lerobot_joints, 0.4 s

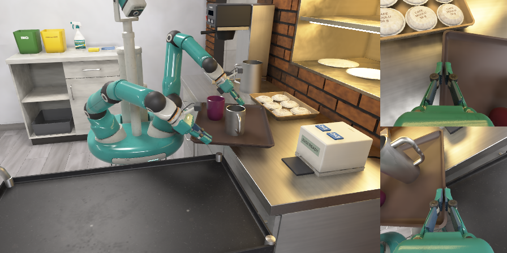R joints -32 63 37 25 60 139, 596 242 52, 10 76 -64, 90 -34 -26, 3. L joints 30 -29 134 -63 38 -102, 268 504 53, 32 61 -73, 93 -33 13, 4. Torso joints 375. Camera 1465 -13 535, -88 20 -43, 22 98 0
{"right_j1.pos": -31.8, "right_j2.pos": 63.0, "right_j3.pos": 37.2, "right_j4.pos": 25.2, "right_j5.pos": 60.1, "right_j6.pos": 139.2, "right_grip.pos": 4, "left_j1.pos": 30.2, "left_j2.pos": -29.1, "left_j3.pos": 134.0, "left_j4.pos": -63.1, "left_j5.pos": 37.9, "left_j6.pos": -101.5, "left_grip.pos": 4, "t1.pos": 375.4}

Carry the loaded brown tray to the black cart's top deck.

{"right_j1.pos": -29.9, "right_j2.pos": 59.5, "right_j3.pos": 41.3, "right_j4.pos": 24.6, "right_j5.pos": 58.5, "right_j6.pos": 138.9, "right_grip.pos": 0, "left_j1.pos": 24.1, "left_j2.pos": -26.7, "left_j3.pos": 132.2, "left_j4.pos": -64.4, "left_j5.pos": 40.7, "left_j6.pos": -99.8, "left_grip.pos": 0, "t1.pos": 375.7}
